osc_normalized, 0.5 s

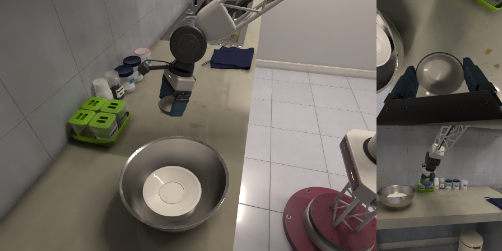R 842 274 167, 26 20 -94, 62 -79 1, 83. Camera 638 800 592, 21 -71 -68, -97 -26 -2

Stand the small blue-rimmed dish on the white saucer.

[-0.202, 0.682, 0.086, 0.018, -0.021, 0.204, -0.55]
